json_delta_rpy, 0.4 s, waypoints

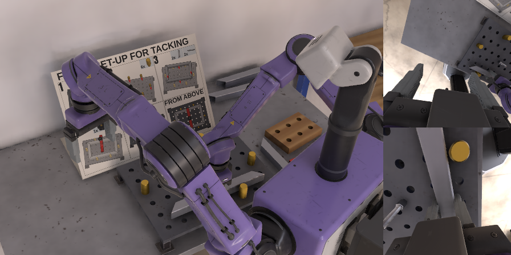R 381 -25 73, 0 0 -100, -96 28 0, 30. L 519 275 376, 0 0 -100, 0 -100 0, 94. Base. Camera -244 767 1226, 50 -55 -66, -72 -69 3

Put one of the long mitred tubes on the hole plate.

{"right": {"position": {"x": 0.3, "y": 2.5, "z": -1.9}, "rotation": {"roll": -0.1, "pitch": 0.0, "yaw": 0.0}, "grip": 0.21}, "left": {"position": {"x": -0.1, "y": 0.4, "z": 0.8}}, "base": {"forward": 0.0, "left": 0.1, "turn_left": 0.0}}
